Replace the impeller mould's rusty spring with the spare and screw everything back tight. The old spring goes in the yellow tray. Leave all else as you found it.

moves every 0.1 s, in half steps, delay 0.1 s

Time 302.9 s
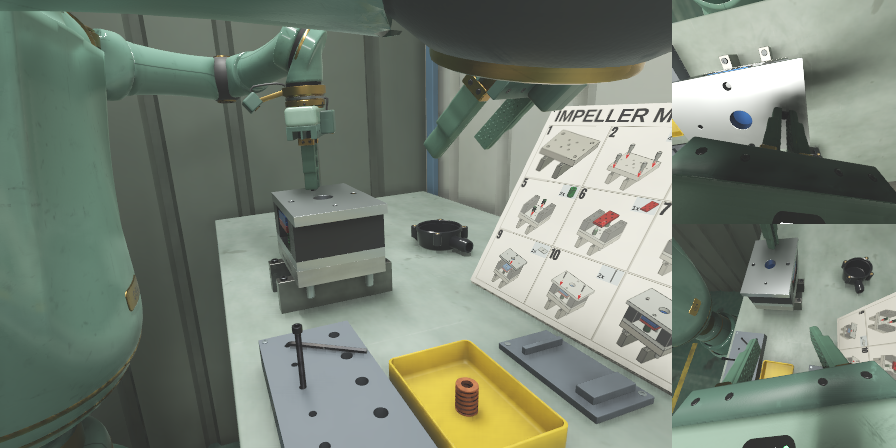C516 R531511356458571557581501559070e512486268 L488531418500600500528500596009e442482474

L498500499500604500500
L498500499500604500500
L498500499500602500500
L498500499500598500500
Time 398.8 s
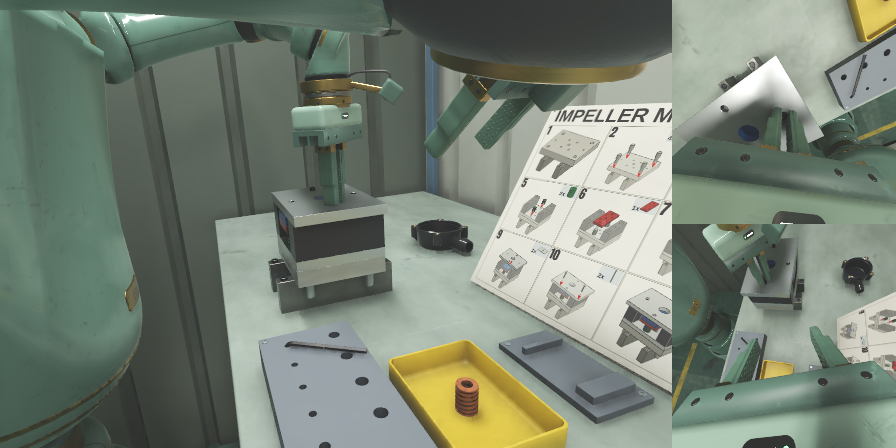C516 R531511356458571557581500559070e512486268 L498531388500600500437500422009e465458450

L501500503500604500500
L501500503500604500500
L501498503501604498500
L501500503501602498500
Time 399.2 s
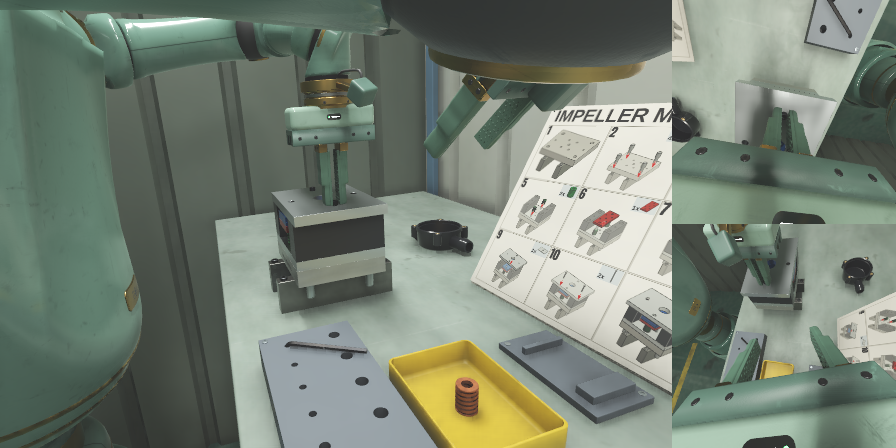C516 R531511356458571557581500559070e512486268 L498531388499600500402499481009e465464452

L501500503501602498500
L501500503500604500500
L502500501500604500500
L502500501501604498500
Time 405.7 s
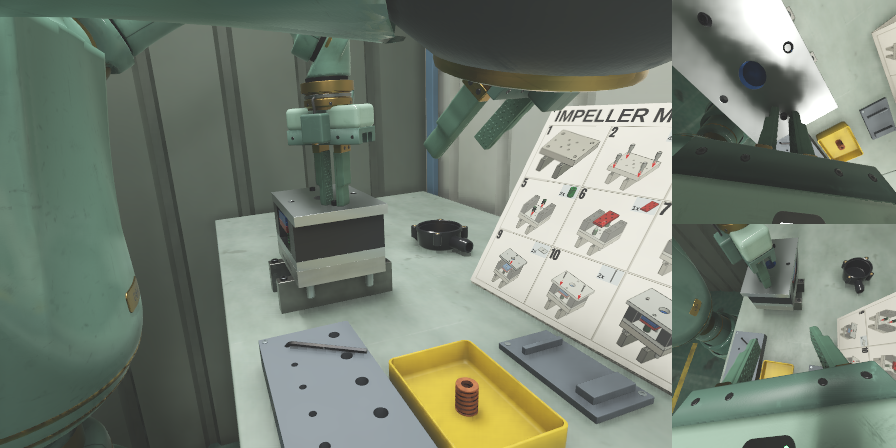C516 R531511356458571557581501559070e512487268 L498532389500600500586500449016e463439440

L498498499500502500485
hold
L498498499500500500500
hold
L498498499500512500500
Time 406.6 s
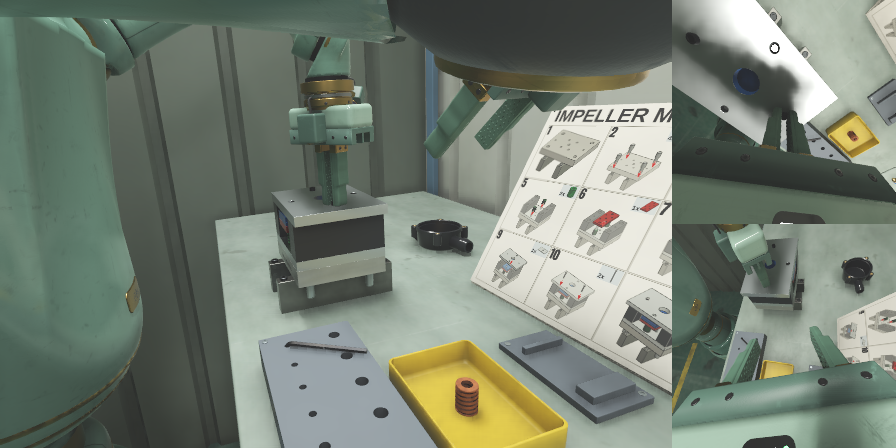C516 R532511356458571557581501559070e512487268 L498532389500600500571501429009e463442442

L498498499498602499500
L498498499500602500500
L498498499500602500500
L498498499500602500500
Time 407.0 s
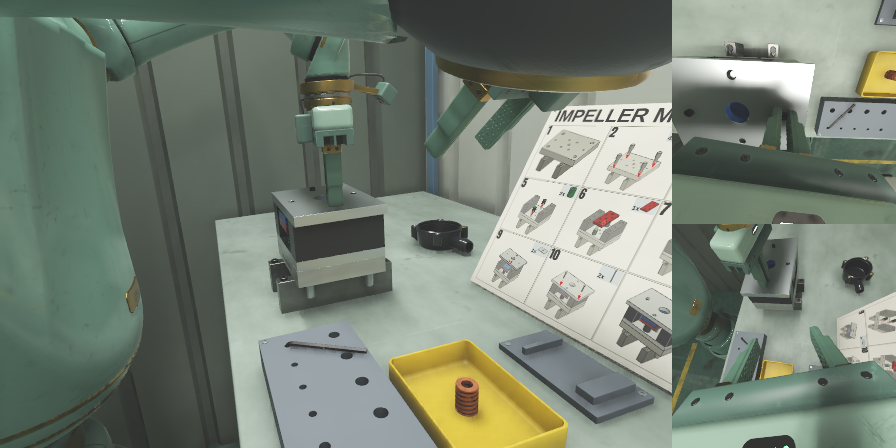C516 R532511356458571557581501559070e512487268 L498532388500600500503500400009e464450447

L497498501500600500500
L497500501500602500500
L497500501500602500500
L497500501500602500500
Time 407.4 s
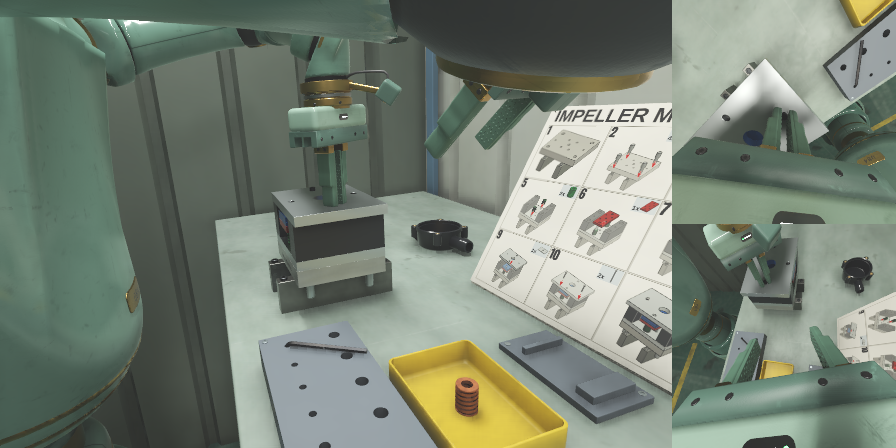C516 R532511356458571557581500559070e512487268 L498532388500600500425500434009e465461451

L497500501500602500500
L499498502500600500500
L499498502500602500500
L499498502501602498500
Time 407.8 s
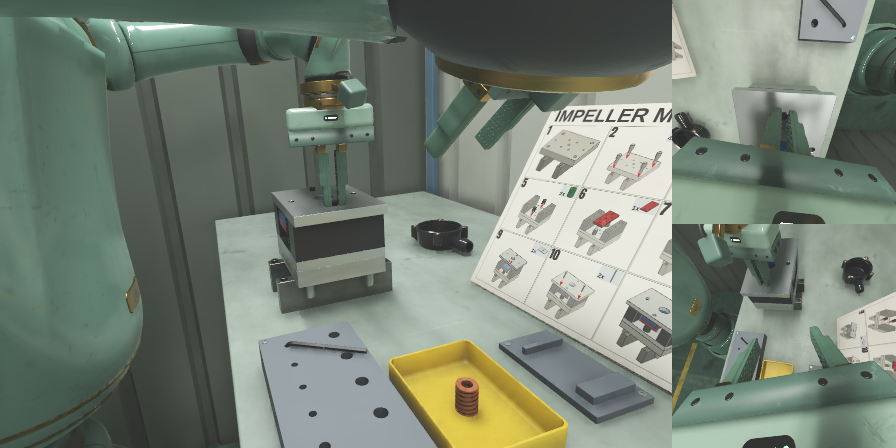C516 R532511356458571557581500559070e512487268 L498532388500600500400500495009e465466452

L499498502501602498500
L499498502501602498500
L499498502500602500500
L499498502500602500500
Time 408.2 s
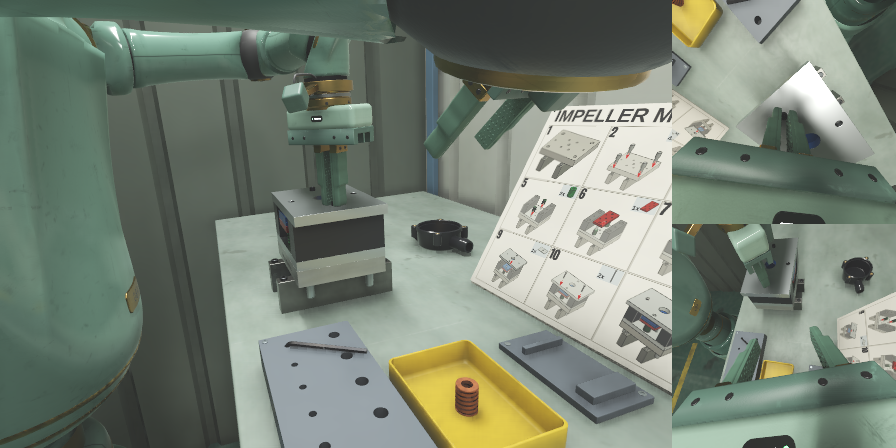C516 R531511356458571557581500559070e512487268 L498532388500600500426500567009e465474453

L500498500501600498500
L500498500501602498500
L500498500500602500500e497540495
L500498500500602500500
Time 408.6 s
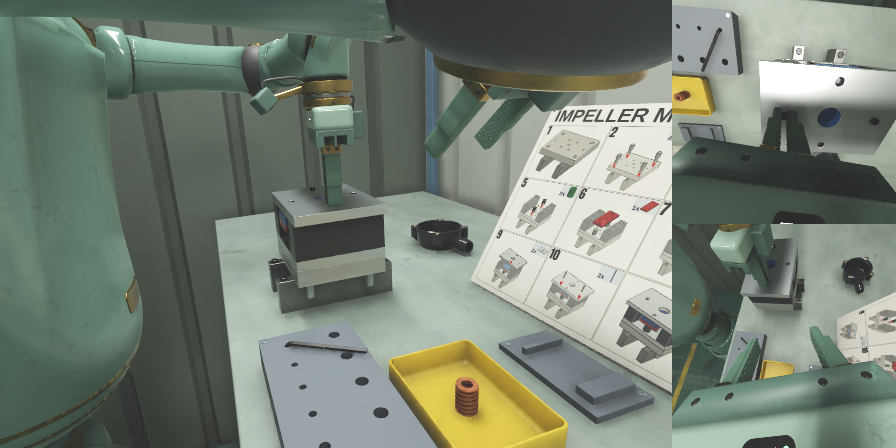C516 R531511356458571557581500559070e512487268 L497532388500600500494500600009e465481453

L500498500498602499500
L500498500498590499500
L500498500500568500500
L500498500501544498500
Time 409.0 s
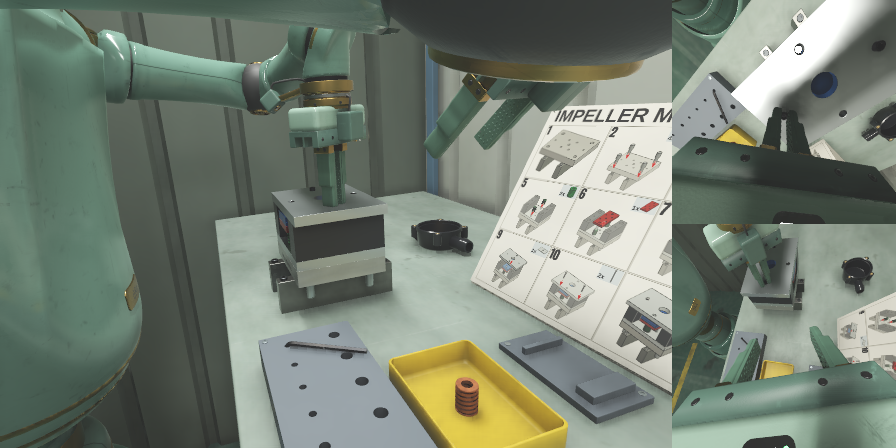C516 R531511356458571557581501559070e512486269 L497532389499600500568500573009e464489451

hold
L500498500500504500500
hold
hold
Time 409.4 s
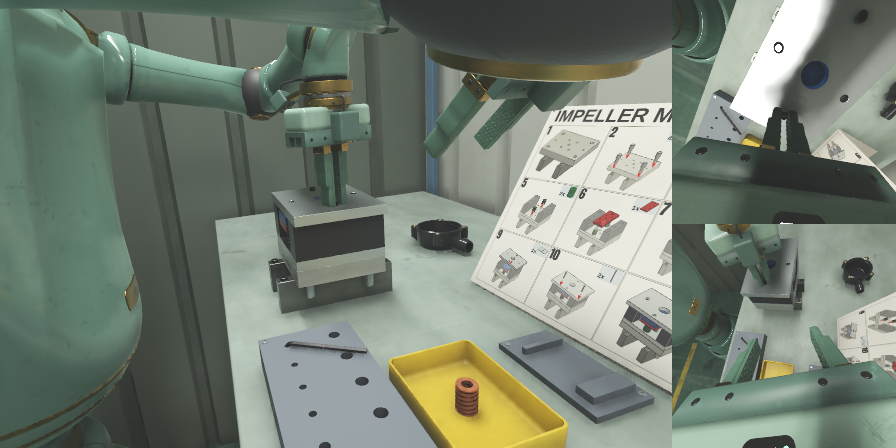C516 R531511356458571557581500559070e512486269 L497532389500600500578500563009e464490451

L500498500500498500514
L500498500500498500509
hold
hold
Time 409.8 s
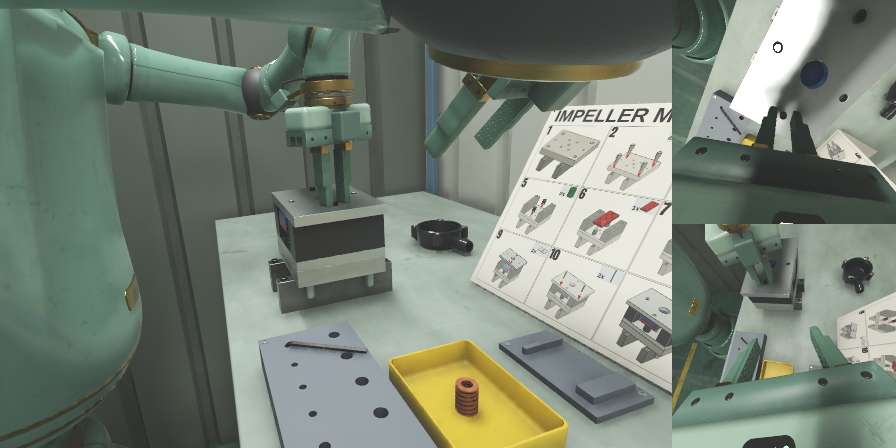C516 R531511356458571557581500559070e512486269 L498531389500600500578500563018e464490451

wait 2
L500498500500498500500
L501494498500494500500
L498490499500488500500
L498490499501482498500
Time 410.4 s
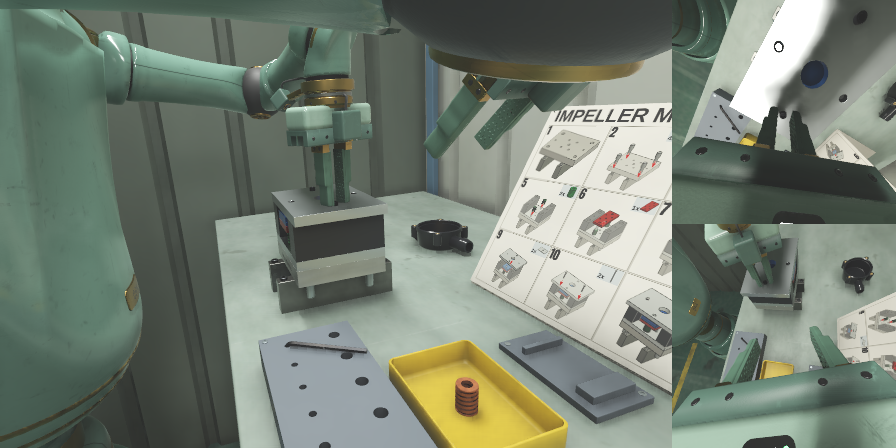C516 R531511356458571557581501559070e512486269 L498531389499600500576500565018e465489451

L497490501501480498500
L497490501500478500500
L498488499500476500500
L498486499500476500500
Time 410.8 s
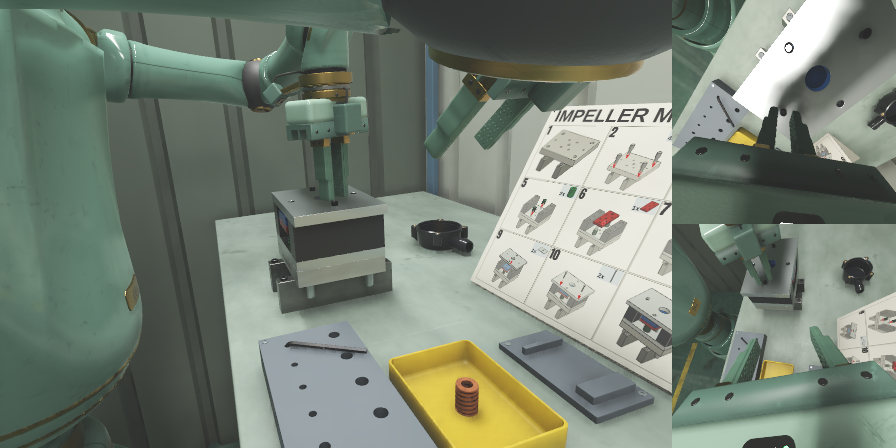C516 R531511356458571557581501559070e512486269 L498529389500600500565500576018e465486452

L498486499500476500500
L499488497500476500500
L500486494500474500500
L499484491500472500500
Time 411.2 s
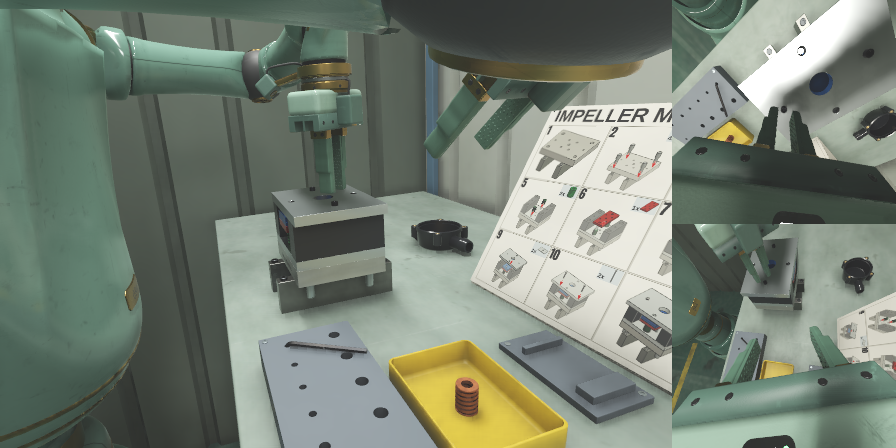C516 R531511356458571557581501559070e512486269 L498526388500600500550500586018e465482452

L496484486500472500500
L495486484500472500500
L493490481500472500500e507488490
L493494483500470500500
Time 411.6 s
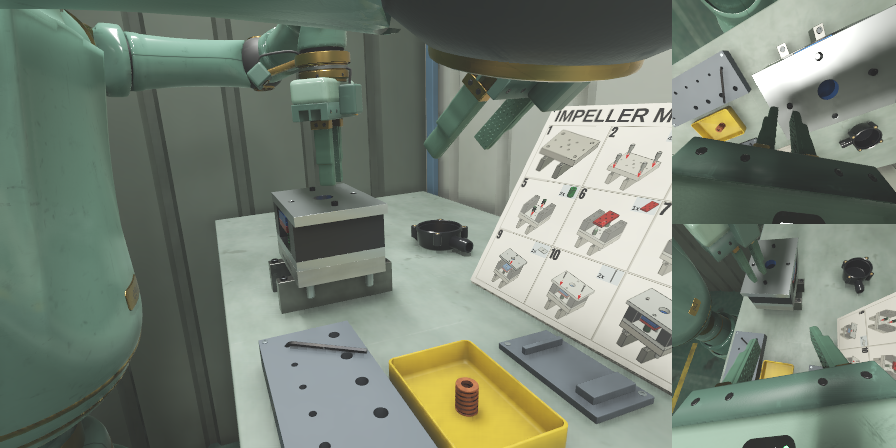C516 R531511356458571557581501559070e512486269 L497523386500600500530500595018e467476450

L493498483498468499500
L493498481498468499500
L492498479500470500500
L492500479500468500500
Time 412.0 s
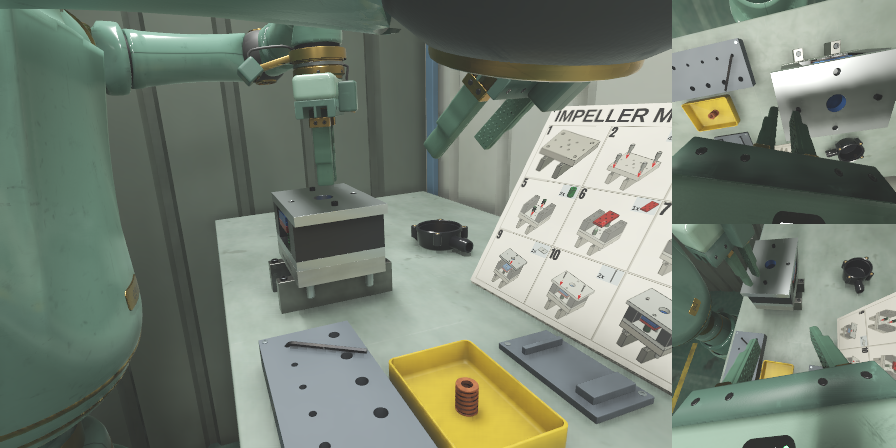C516 R531511356458571557581501559070e512486269 L496523381500600500504500600018e468473447

L490500478500468500500
L490500478500468500500
L489502475500466500500
L489502475500466500500
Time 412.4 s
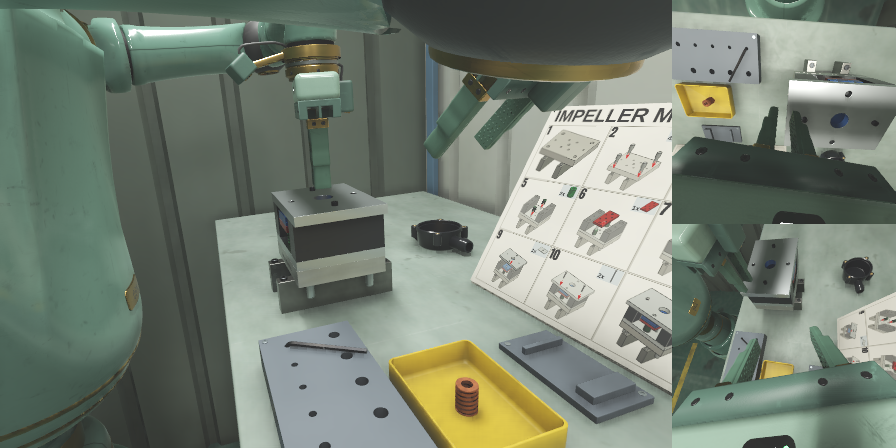C516 R531511356458571557581501559070e512486269 L494523377500600500482500598018e470470445

L489502475500466500500
L489502475500466500500
L489502475500466500500
L489502475498464499500
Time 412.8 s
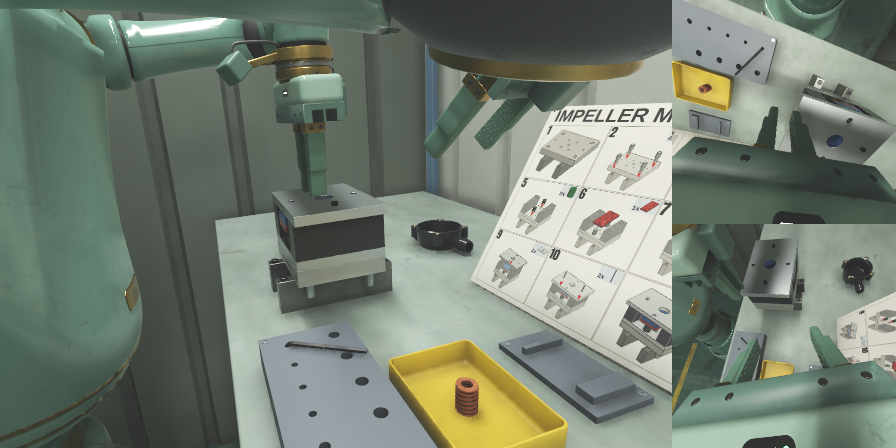C516 R531511356458571557581501559070e512486269 L492524371500600500457500590018e472466441

L491504476498464499500
L490504478500464500504
L490506480499464502500
L492506480500464500500
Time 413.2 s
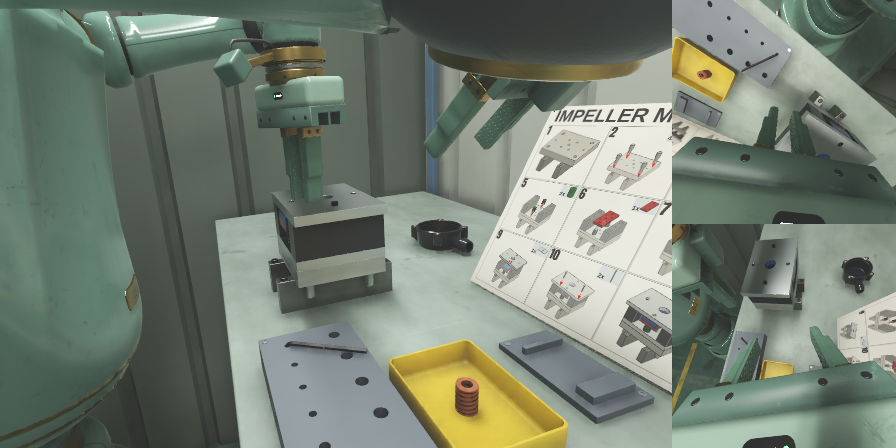C516 R531511356458571557581501559070e512486269 L490525366500600500431500573022e473462435

L493506481500466500497
L493508481500466500500
L493510483500464500500
L493514483500464500500
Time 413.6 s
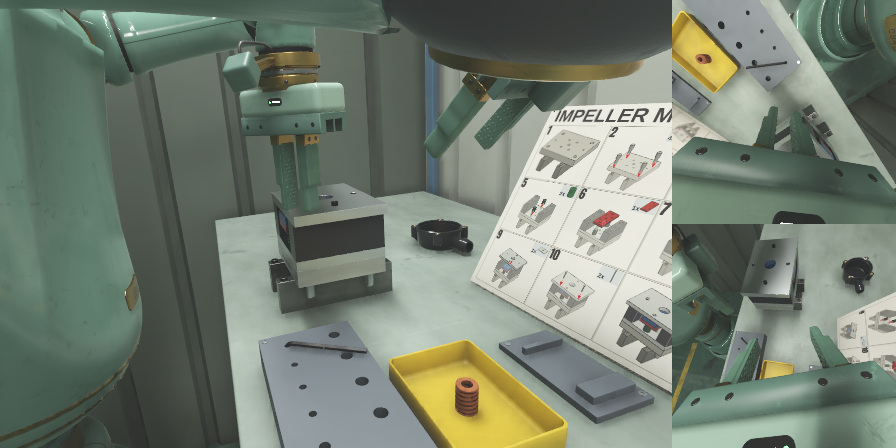C516 R531511356458571557581501559070e512486269 L488527361500600500414500551019e474460431

L493516483498464499500
L492518485498464499500
L492520485500464500500
L495522484500464500500e506506481
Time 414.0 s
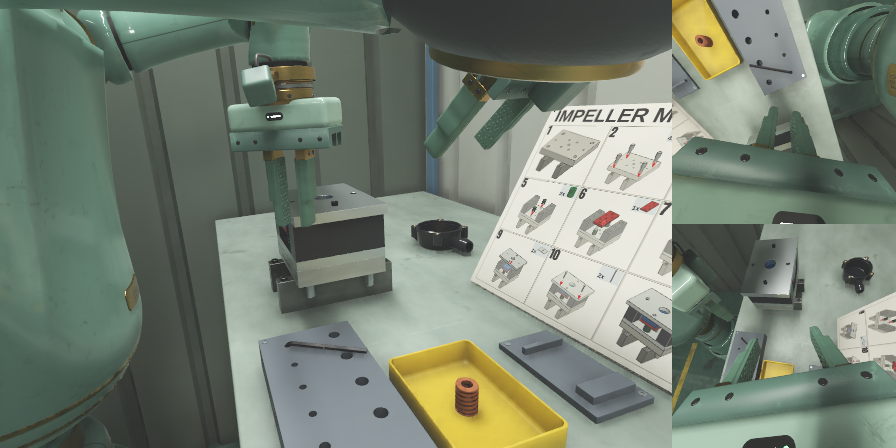C516 R531511356458571557581501559070e512486269 L487530358500600500404500529019e475459428

L497520484500464500500
L494520486500466500500
L494522486500466500500
L496524486500466500500
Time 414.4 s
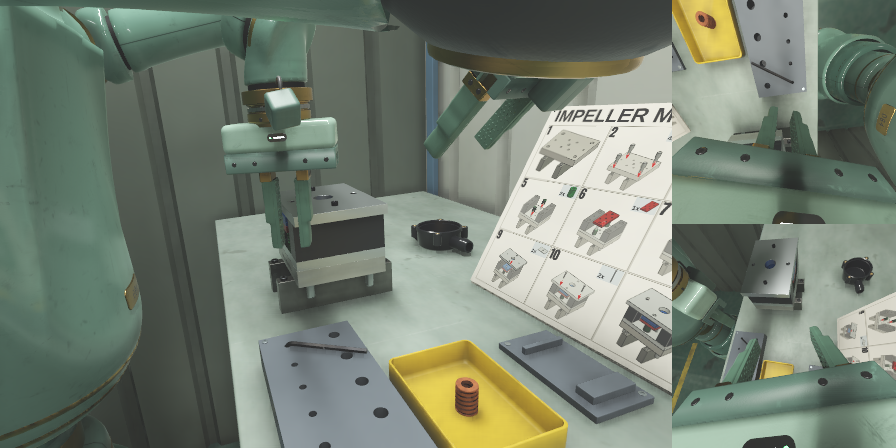C516 R531511356458571557581501559070e512486269 L486535355500600500400500502019e476459424

L497524489500466500500
L497522491498466499500
L496522492498466499500
L496522494500468500500
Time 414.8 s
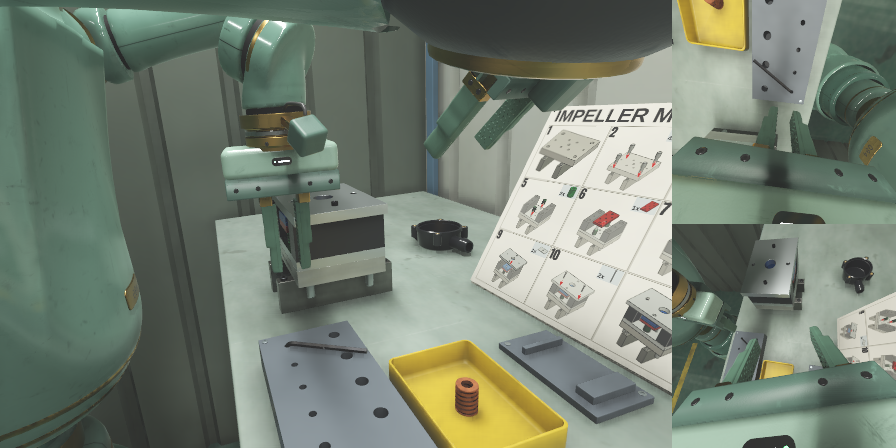C516 R531511356458571557581501559070e512486269 L486541352500600500403500475019e477460420

L497520495500468500500
L499518496500468500500
L499516496500468500500
L497516495500470500500
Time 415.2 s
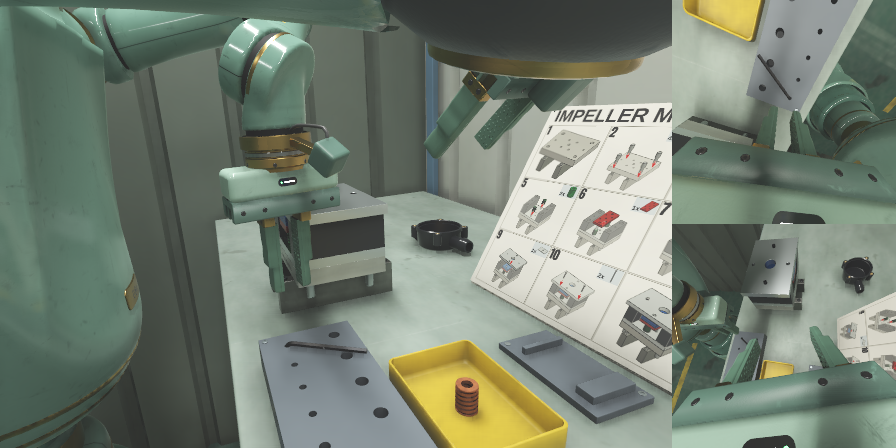C516 R531511356458571557581500559070e512486269 L485545351500600500412500452019e478461417

L499516496500470500500
L499516496500470500500
L497518497500472500500
L497516497500472500500
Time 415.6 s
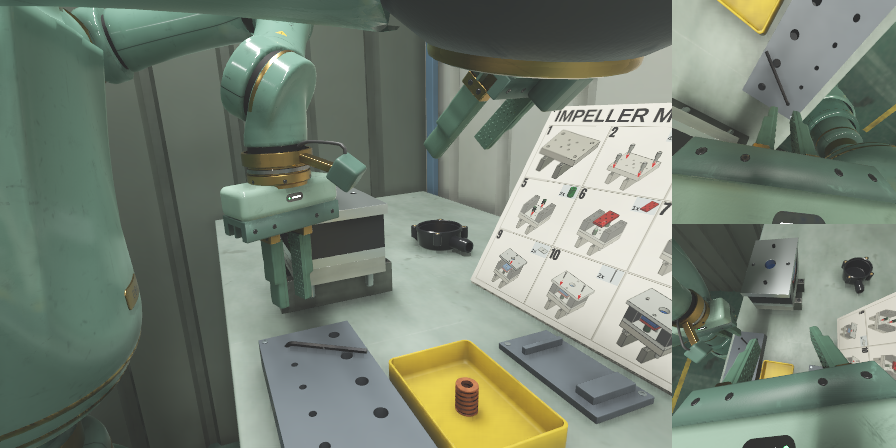C516 R531511356458571557581500559070e512486269 L485549350500600500426500433019e478461414

L499514497501472498500
L499514497501474498500
L499512497498474499500
L499512497498474499500
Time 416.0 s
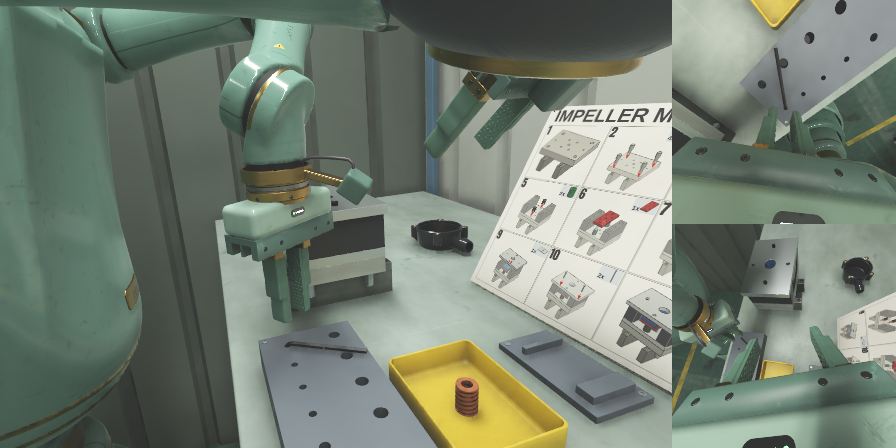C516 R531511356458571557581500559070e512486269 L485553349500600500444500417019e478462411

L498512499500476500500
L498510499500478500500
L500508500500478500500
L500508500500478500500
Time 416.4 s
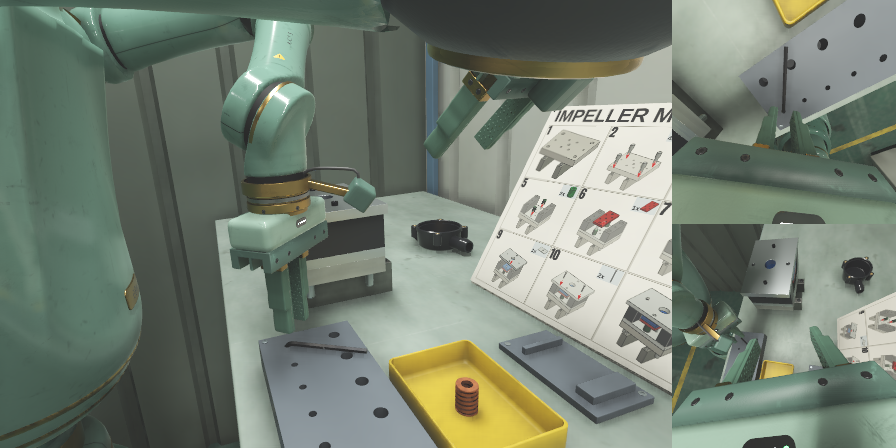C516 R531511356458571557581500559070e512486269 L485556349500600500458500409019e478462410

L497506501500480500500
L497504501500482500500
hold
hold
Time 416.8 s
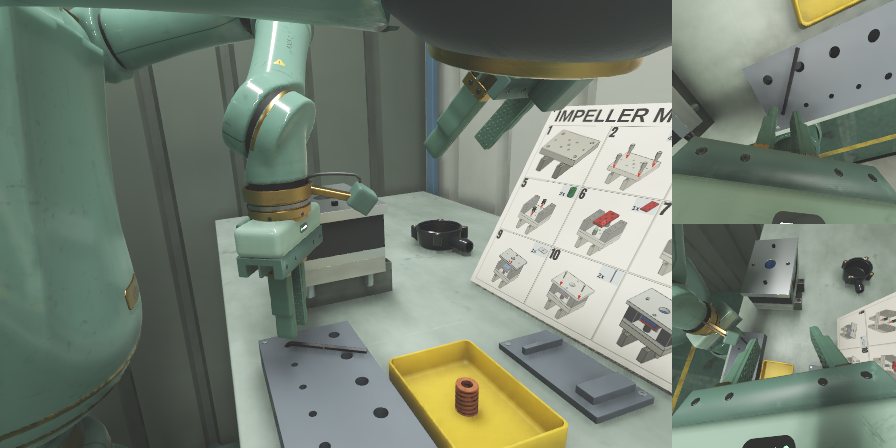C516 R531511356458571557581500559070e512486269 L485557349500600500473500404019e479461409

L500500500
hold
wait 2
L498504499500498500500
L498508499500498500503
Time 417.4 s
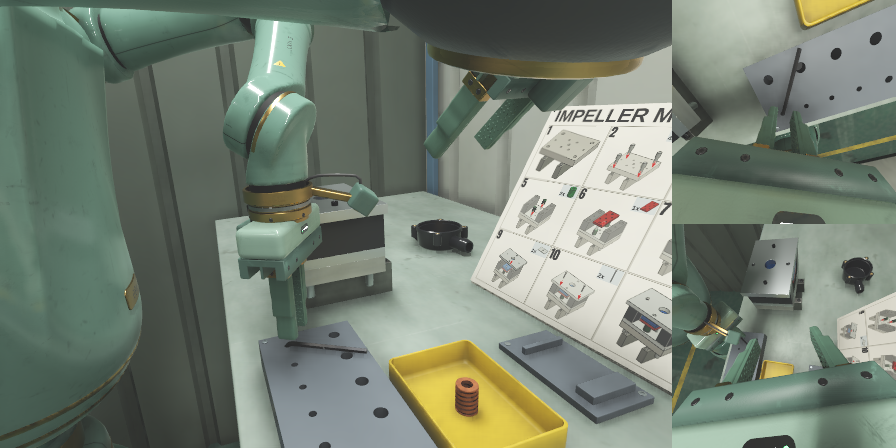C516 R531511356458571557581500559070e512486269 L485557349500600500474500403019e478462409

L500510500
L500510500500500500493
L498512499e503518505
L498512499500500500495
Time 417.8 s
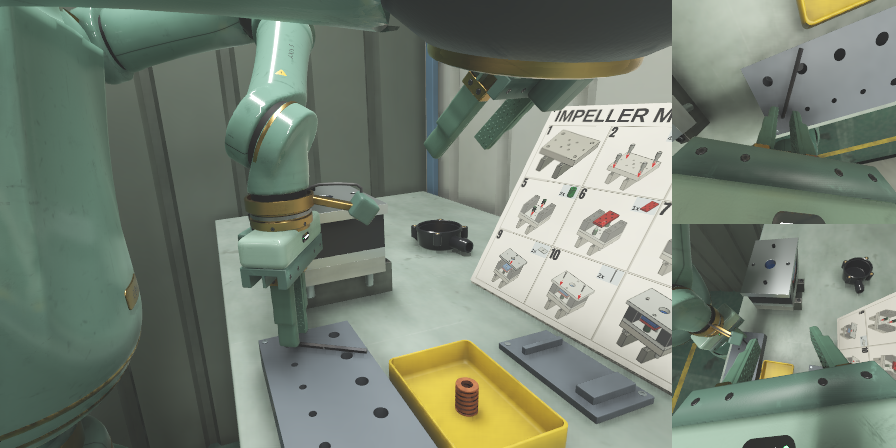C516 R531511356458571557581500559070e512486269 L485560349500600500475500403015e479463409

L500510500
L498508499
L498504499
hold
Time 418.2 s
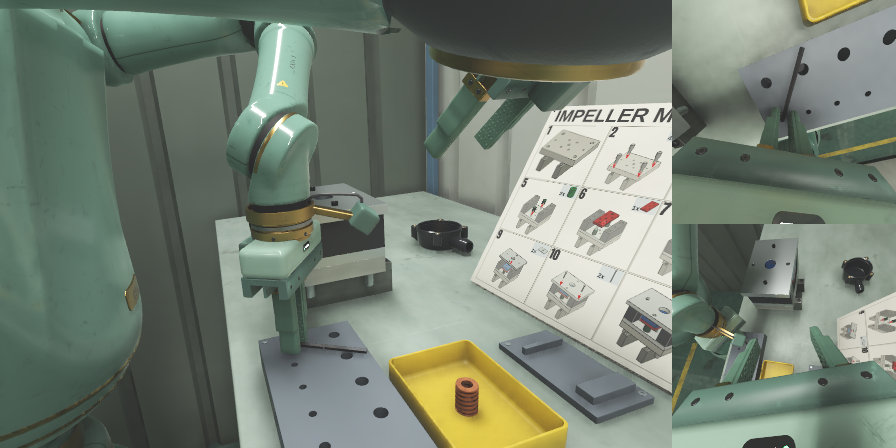C516 R531511356458571557581500559070e512486269 L485562349500600500475500403013e479466409

hold
L499498502500500500503
hold
L498500499500500500497
L498500499500500500484
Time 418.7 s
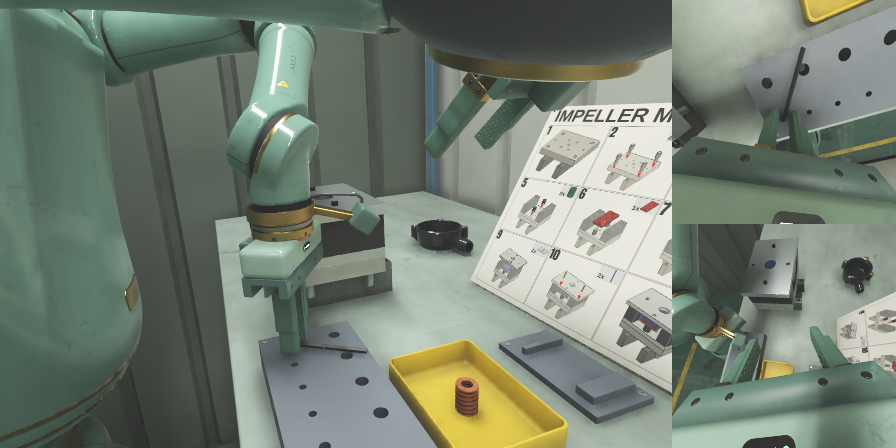C516 R531511356458571557581500559070e512486269 L485562350500600500475500403011e479466409

hold
hold
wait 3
L498496499
L498494499
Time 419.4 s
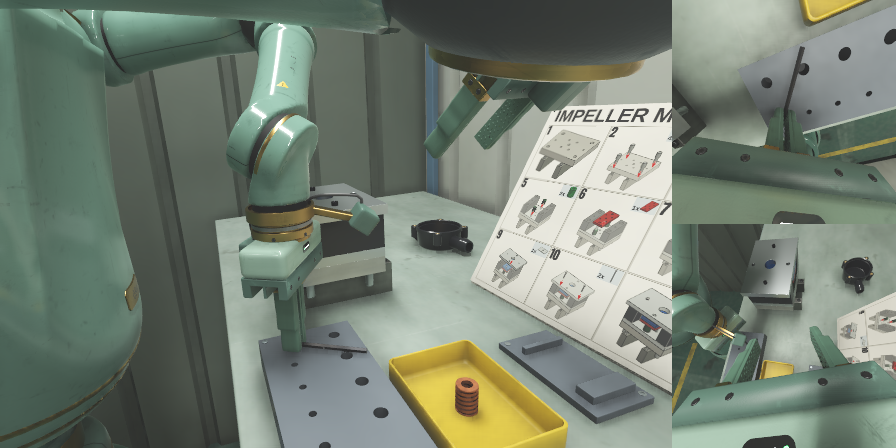C516 R531511356458571557581501559070e512486269 L485562350500600500475500403004e479466409

L498490499
L498486499
L498482499
L498478499
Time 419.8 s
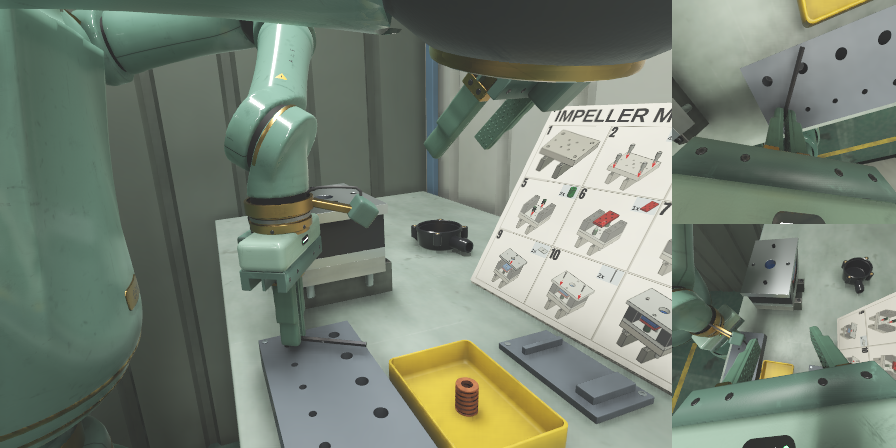C516 R531511356458571557581501559070e512486269 L485560349500600500475500403004e479465409

L497476501
L497476501
L500476500
L500476500500500500500
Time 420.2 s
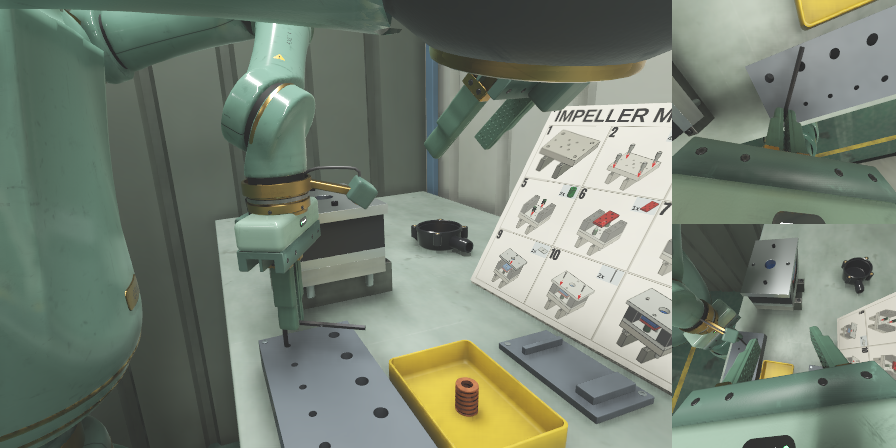C516 R532511356458571557581501559070e512486268 L485554350500600500475500403004e478460410

L500482500
L500490500
L500494500
hold
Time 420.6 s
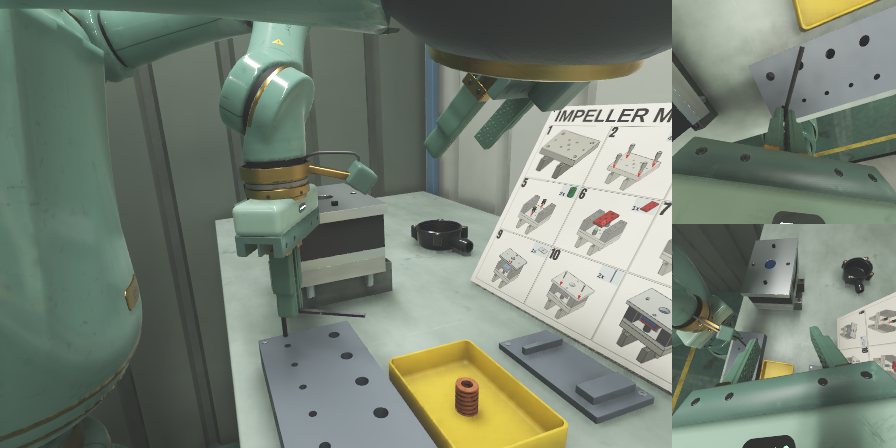C516 R531511356458571557581501559070e512486269 L485552350500600500475500403004e478459411

hold
hold
L500492500
L500484500
L497478501500498500500
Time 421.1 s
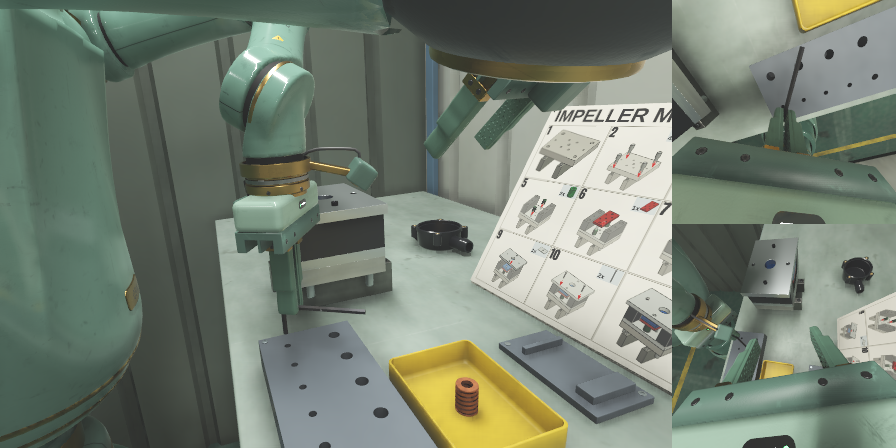C516 R531511356458571557581501559070e512486269 L485550350500600500475500403004e478457411

L497474503500496500500
L499468504500492500500
L499464504500488500500
L501462504500486500500
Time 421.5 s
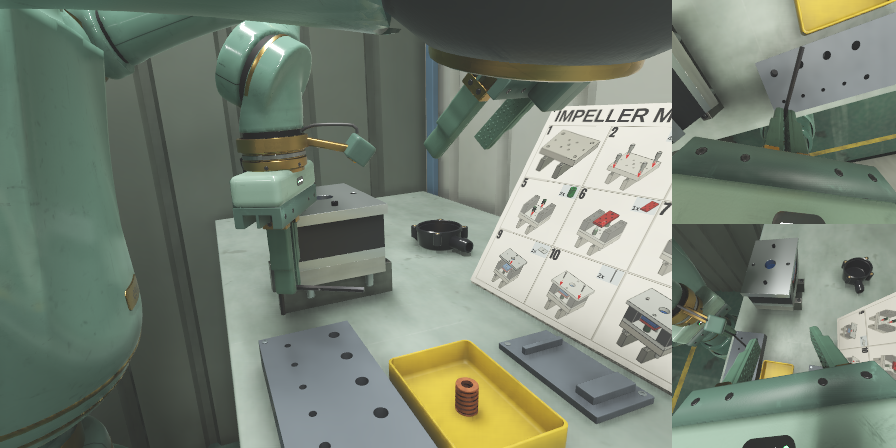C516 R531511356458571557581501559070e512486269 L485544350500600500479500402004e477454412

L502460507500486500500
L504454508500486500500
L506450508502484501500
L508446513502484501500
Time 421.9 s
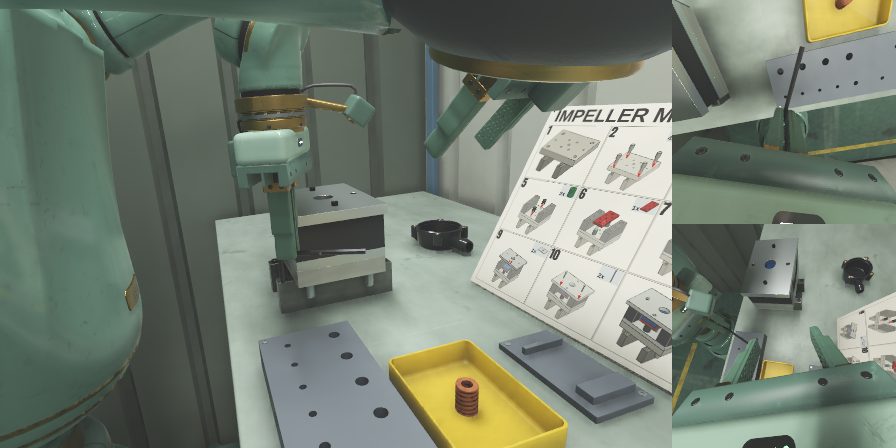C516 R531511356458571557581501559070e512486269 L486535352500600500490500400004e474447415

L509444518500484500500
L510446522500482500500
L512450527500482500500
L514464528500482500500
